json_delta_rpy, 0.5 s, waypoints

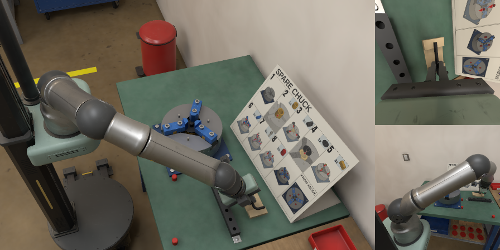R 541 -475 44, 51 -1 -86, 86 -1 51, 7. Base. Camera 155 -968 1140, 21 59 -78, 95 -31 1

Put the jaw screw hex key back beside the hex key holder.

{"arm": {"position": {"x": 0.1, "y": -0.3, "z": -9.9}, "rotation": {"roll": 0.0, "pitch": 0.0, "yaw": -0.1}, "grip": 0.00}, "base": {"forward": 0.0, "left": -0.1, "turn_left": 0.0}}
